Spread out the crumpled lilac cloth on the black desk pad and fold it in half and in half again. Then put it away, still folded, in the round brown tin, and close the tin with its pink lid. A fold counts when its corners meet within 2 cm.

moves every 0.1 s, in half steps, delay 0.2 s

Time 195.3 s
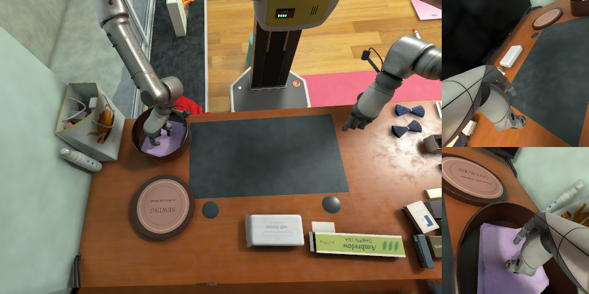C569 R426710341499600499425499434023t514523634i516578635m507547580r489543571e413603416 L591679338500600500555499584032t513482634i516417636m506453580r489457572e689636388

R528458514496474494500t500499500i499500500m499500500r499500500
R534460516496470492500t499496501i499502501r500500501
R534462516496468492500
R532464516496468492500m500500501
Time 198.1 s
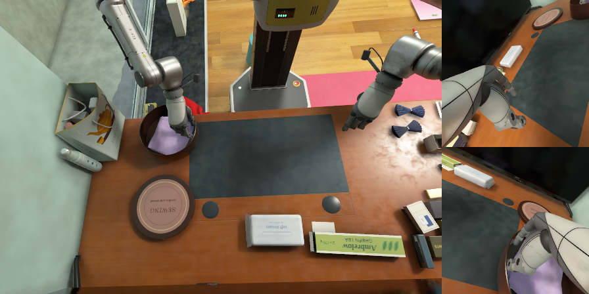C569 R458699345521598498489500401020t514525634i516576636m506547580r489544572e409602432 L591679338500600500555500584032t513482634i516417636m506453580r489457572e689636388

R510498502
hold
Rt500501500
hold
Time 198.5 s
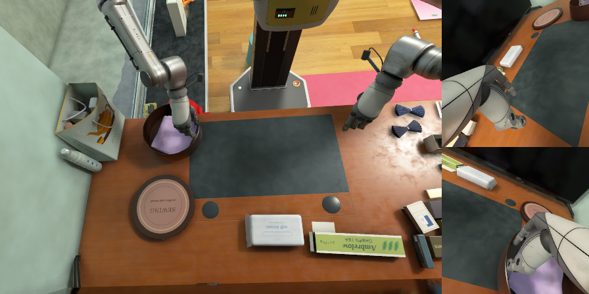C569 R460699345521598498489500401020t514525634i516576636m506547580r489544572e410601429 L591679338500600500555500584032t513482634i516417636m506453580r489457572e689636388

hold
R500496502
R498492502
R494484502
R490474500t500502500i500496500
R484468490500502500500t500501500i500497500
R478466476498506500500t501510498i501489498m500500499r500500499
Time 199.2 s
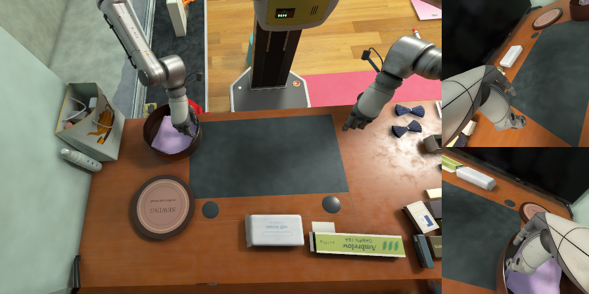C569 R459697345521598498488500401019t514526634i516576636m506547580r489544572e409601431 L591679338500600500555500584032t513482634i516417636m506453580r489457572e689636388

R472470458498512502500t500501500i500497500m500501500r499500500
R464476442496516504500t500502499i500496499m500501500r499500500
R458484428496518504500t500498501i500503501m500500501r500500501
R450490418494520504500i500502500r501500500
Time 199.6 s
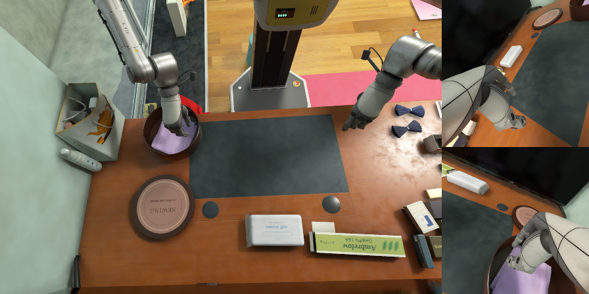C569 R454690340520598496484499401010t516532633i517569635m507547580r489544571e409601433 L591679339500600500555500584032t513482634i516417636m506453580r489457572e689636388

R446494414494522504500e520494436
R446494412492524506500
R444498414492522508500
R442504416492520506500i499500500
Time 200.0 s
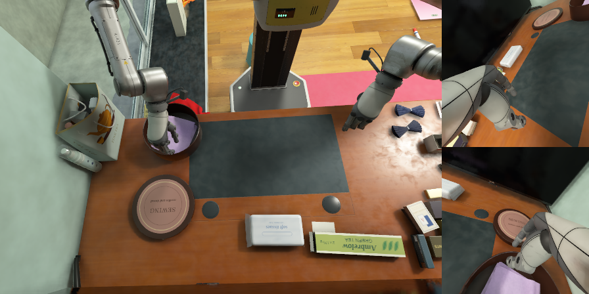C569 R441688319516598490467496406013t515530634i517571635m507547581r490544571e413599418 L591679338500600500555500584032t513482634i516417636m506453580r489457572e689636388

R438512418492520506500
R436516420492518508500
R434518422492518508500
R434520424492518508500
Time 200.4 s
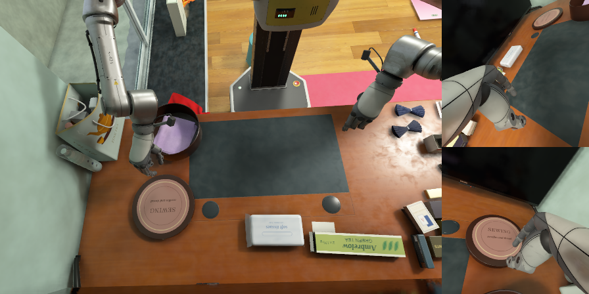C569 R429689302511598484456491411013t515530634i516571635m507547581r490544571e417601408 L591679338500600500555500584032t513482634i516417636m506453580r489457572e689636388

R434522424492516508500e534544432
R432520422492516508500e538556428
R434520424492516508500
R436520426492516508500
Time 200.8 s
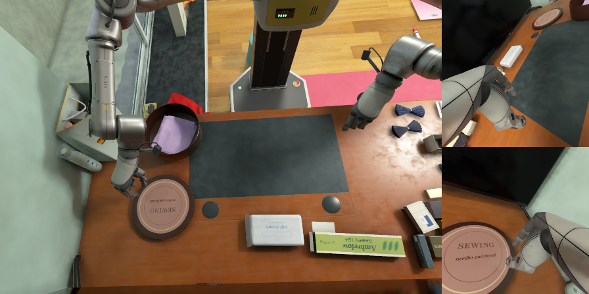C569 R414694285505598480445485417013t515530634i516571635m507547581r490544571e423608394 L591679338500600500555500584032t513482634i516417636m506453580r489457572e689636388

R444518436492514508500
R454516448492512508500
R468510464494510506500
R482508480494506504500
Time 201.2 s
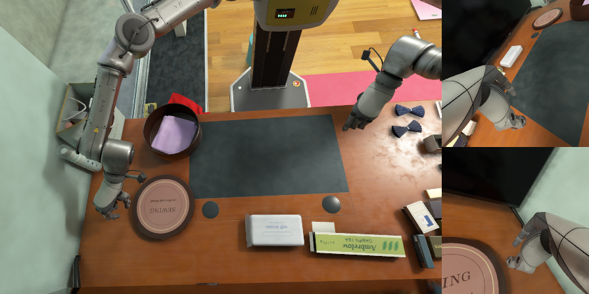C569 R400698268499597476438481424013t515530634i516571635m507547581r490544571e431624381 L591679338500600500555500584032t513482634i516417636m506453580r489457572e689636388

R492504494
R500500504498502502500
hold
hold
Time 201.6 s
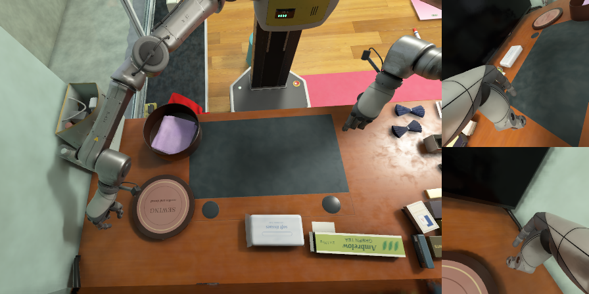C569 R394700262495596474435477428013t515530634i516571635m507547581r490544571e437635375 L591679338500600500555500584032t513482634i516417636m506453580r489457572e689636388

hold
hold
hold
R508496508
hold
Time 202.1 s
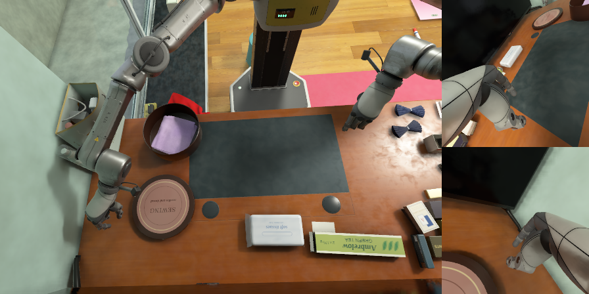C569 R394700262495596473434477428013t515530634i516571635m507547581r490544571e438635375 L591679338500600500555500584032t513482634i516417636m506453580r489457572e689636388

hold
hold
R506504506 L492500496500496500500
R506512506 L478500490500494502500
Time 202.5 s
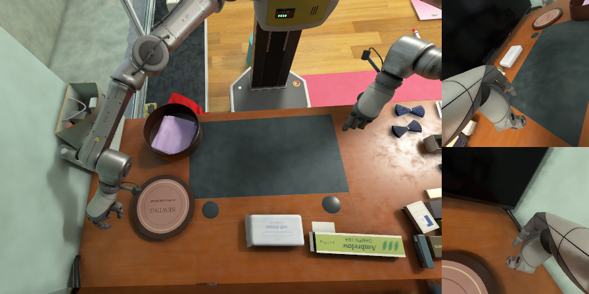C569 R394700262495596473434477428013t515530634i516571635m507547581r490544571e437634375 L591679338500600500555500584032t513482634i516417636m506453580r489457572e689636388

R506526506 L460502482500490506500
R506536508 L448504474502486508500
R508540508 L438502468502482510500
R510536506 L434502466500482512500
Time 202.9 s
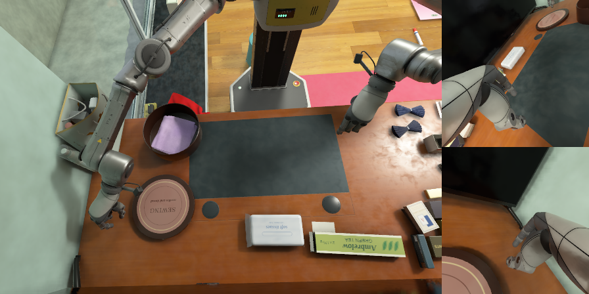C569 R394706263495596474434477428013t515530634i516571635m507547581r490544571e438639375 L583679334496600502548500588032t513482634i516417636m506453580r489457572e681638381

R516526510 L434504468500482512500
R524514512 L436506468500482510500
R530502514500498500500 L438510470500482510500
R538498516502496500500 L440512470500482510500
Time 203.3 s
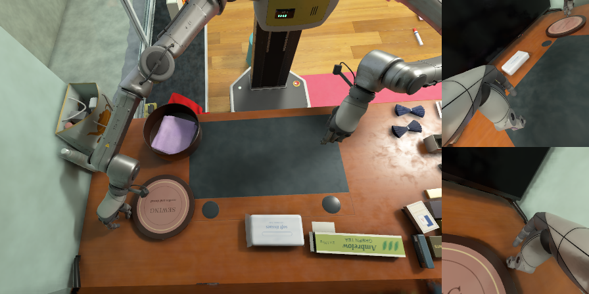C569 R396712263495596473434477428012t515530634i516571635m507547581r490544571e439641374 L568680327488599502536502593032t513482634i516417636m506453580r489457572e668641371

R542498518504494498500 L442514470500484510500
R544498516504494498500 L444514472498484508500
R542498518504494498500 L446514474498484508500e432522474
R542498518504494498500t499497500 L446514474500484510500e432526478
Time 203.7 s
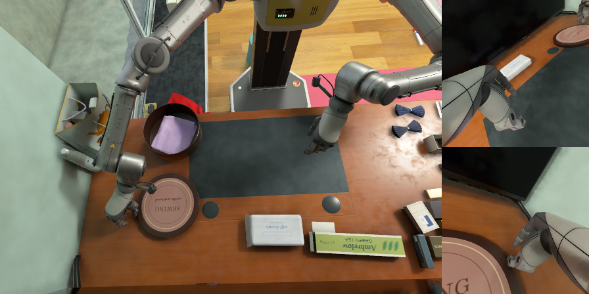C569 R403713265497597474436478426010t516532634i516571635m507547581r490544571e437635375 L556683321482598502525503597032t513482634i516417636m506453580r489457572e659644366

R544498516504494496500 L448516474500486510500
R546498512504494496500t499492501 L454514476498486508500
R546498508t497486503 L466510484498490506500
R546500502502498498500t496480505 L484504490498494504500
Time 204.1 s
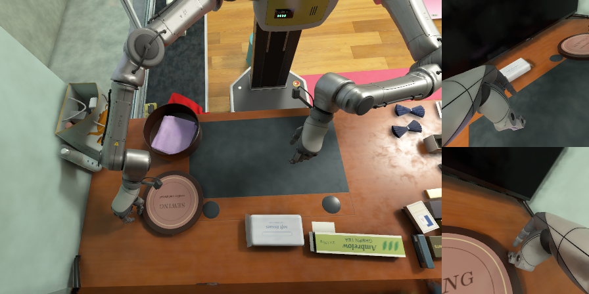C569 R408712269499597477440481423000t518544630i516571635m507547581r490544571e435627377 L541687314476597500512503599032t513482634i516417636m506453580r489457572e643649361

R542500498t495474506 L498502494498496504500
R540502498500498498500t494469506
Rt494464506
Rt493461506 L506498502500500500500
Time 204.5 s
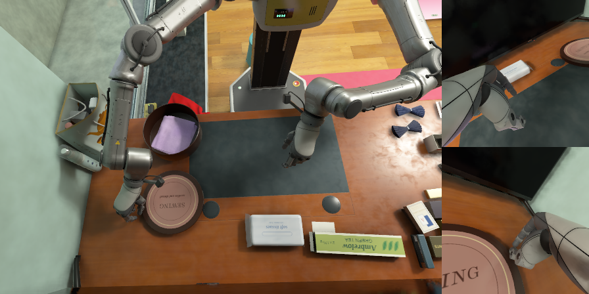C569 R410712269499598478440482422000t519548629i516571635m507547581r490544571e435626377 L538688312474596499509504599032t513482634i516417636m506453580r489457572e641650361

Rt492457506
Rt492453505 L504498502
R534504496t492451504 L496498500500500504500
R524506496t492452504 L486498496500498506500
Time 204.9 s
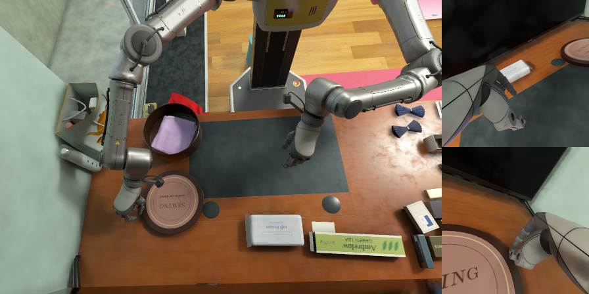C569 R409712269499597478440481422000t518547630i516571635m507547581r490544571e435626377 L538688312474597499509504600032t513482634i516417636m506453580r489457572e641650361

R514508496 L474496492500496508500
R502510500t493457503 L460494488500496510500
R504512510 L450494484500494510500
R506514520t494464501 L444494484500494512500
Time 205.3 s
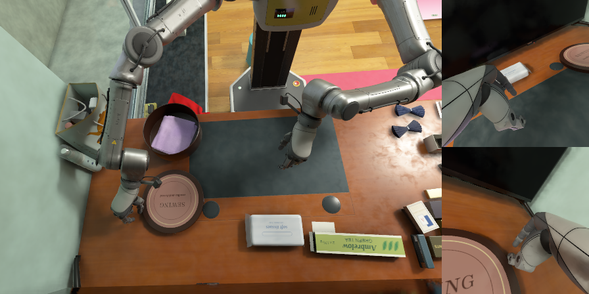C569 R408711268500597477441482421007t516536633i516571635m507547581r490544571e434628377 L534687311469595499507504600032t513482634i516417636m506453580r489457572e638650360

R496506526t498489499 L440492484500494514500e436512494
R494508534t500501500 L436490484500494514500e432514496
R496508536t501506500 L434492484498494514500
R498506534t501509500 L436492484498494514500
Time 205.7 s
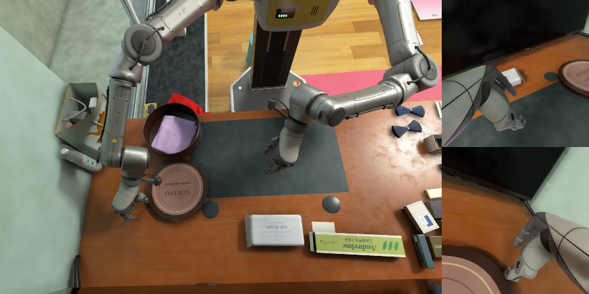C569 R408712272501598478440483422035t511507635i516571635m507547581r490544571e432626380 L519685306460592498502503600032t513482634i516417636m506453580r489457572e624652359

R504506530t502510500 L442494482500492514500
R506506528t502510500 L444494482500492514500e438488498
R508504530t501509500 L444492484498492514500e444470496
R508502530t501507500 L444490484498492516500e444462496
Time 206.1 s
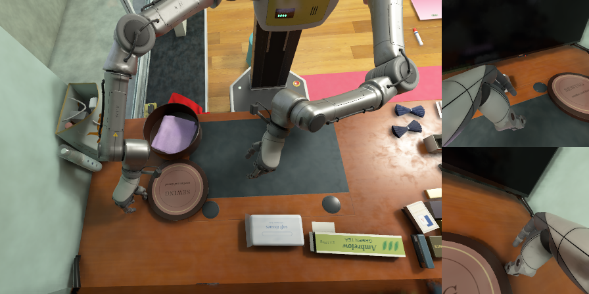C569 R408712277501597478440483422022t514520635i516571635m507547581r490544571e430622382 L506684303452588497497502600032t513482634i516417636m506453580r489457572e615653359

R504500526t501504500 L444492482498492516500e438478502
R500498520 L442492482498494514500
R492496512502498498500 L440492484500494514500
R488492502504498494500 L442492484500492516500e430480512
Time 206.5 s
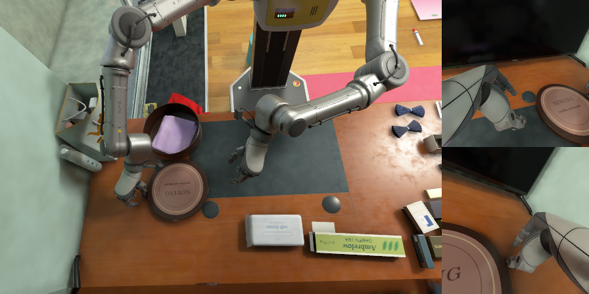C569 R408713282500597478440482422012t515530635i516571635m507547581r490544571e429618384 L492682298444582494492502600032t513482634i516417636m506453580r489457572e604647358

R490486494508496486500 L446492486498492514500e432478514
R498480488512492480500 L452490486498494512500e432488518
R498482490510490480500 L464494490500494510500e438486516
R502488492506492484500 L476496494498496508500e456488514
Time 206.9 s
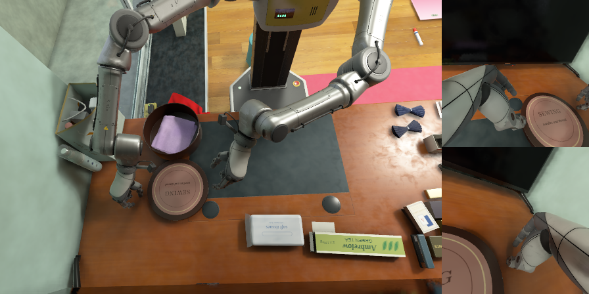C569 R406711281508598483441491420012t515530635i516571635m507547581r490544571e426622387 L479680294436576491487500599032t513482634i516417636m506453580r489457572e591643360

R506492498502496490500 L490496498498498504500e466492510
hold
R504496504
hold
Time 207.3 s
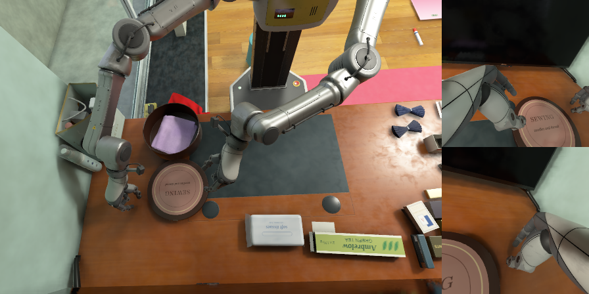C569 R406709279519598488445501417012t515530635i516571635m507547581r490544571e425630388 L474679292433574490485500599032t513482634i516417636m506453580r489457572e584641362

L504502504
R504498504 L504508506
R506498506 L504518506e482500506
R506500508 L504534508e482498506
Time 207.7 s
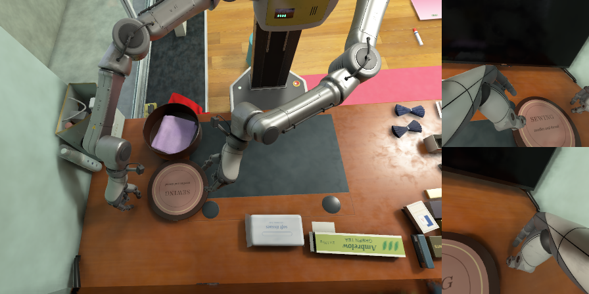C569 R406709279519597488445500417012t515530635i516571635m507547581r490544571e424630388 L474680293433574490485500599032t513482634i516417636m506453580r489457572e584641362

R508500510 L504548510e478498506
R510500510 L506560512500500498500e476500508
R510500510 L506566514e470504510
R508502512 L506568514500500498500e472514514
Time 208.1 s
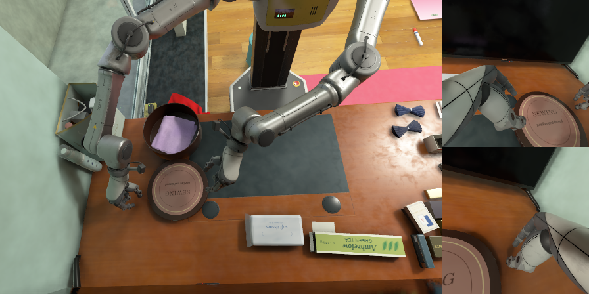C569 R407710281519598488445500417012t515530635i516571635m507547581r490544571e424630389 L474689294433574490485500599032t513482634i516417636m506453580r489457572e584641362

R508502512 L506566512e472526516
R508504510 L506560510500500498500e470534516
R510508508 L506552510e472534516
R508510506 L504540508500500498500e476530518
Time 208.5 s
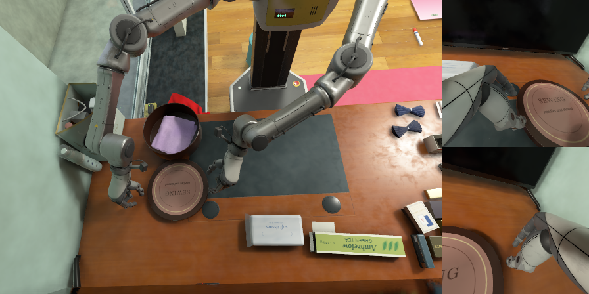C569 R407710282519597488445500417012t515530635i516571635m507547581r490544571e423628390 L475704296434575490485500599032t513482634i516417636m506453580r489457572e581643363

R506510504 L502530506
R506506504 L502520504
R506502504 L502510504
L504504504
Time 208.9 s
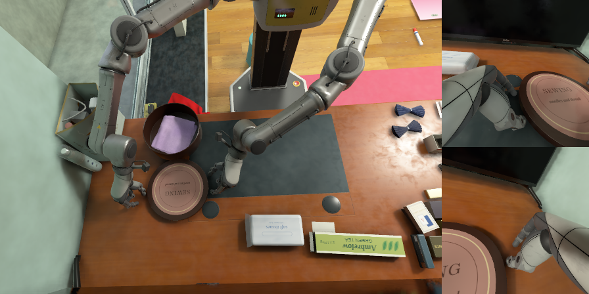C569 R408713283519598488445500417012t515530635i516571635m507547581r490544571e423629390 L475713296435575490485500599032t513482634i516417636m506453580r489457572e579648365

hold
hold
hold
hold
R504498502t500500499
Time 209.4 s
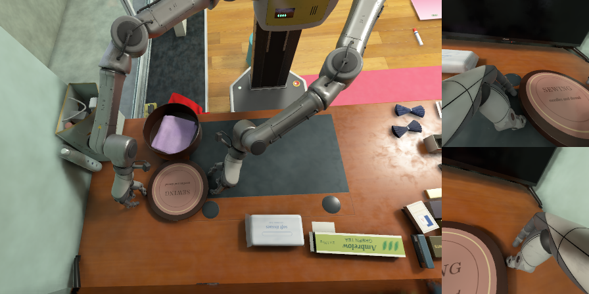C569 R408713283519597488445500417012t515530635i516571635m507547581r490544571e423630390 L475713297435575490485499599031t513482634i516417636m506453580r489457572e578649366

R502500500
hold
R504498502 Lt500500499
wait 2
R506496504 L502502500
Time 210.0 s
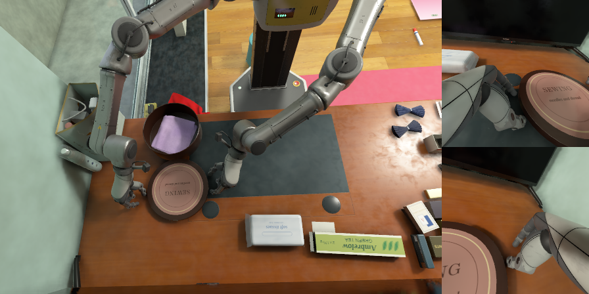C569 R408714282519597488445500417012t515530634i516571635m507547581r490544571e423630390 L475713297435575490485499599031t513482634i516417636m506453580r489457572e578649366

R512496504 L498498496t500500501
R516496504 L492498496
R516496506 L490498500
R514496508 L492498502
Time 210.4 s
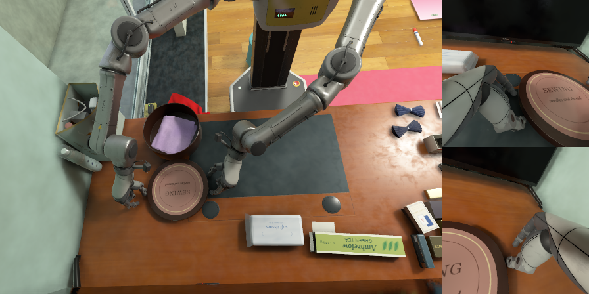C569 R409713282519597488445500417012t515530634i516571635m507547581r490544571e423629390 L474713296435575490485500599032t513483633i516417636m506453580r489457572e577650366

R518498506t500498501 L490498502t500499500
R516500504500498500500 L490498504
R514500502t498490502 Lt501496500
R514500502t498487503 Li501500499
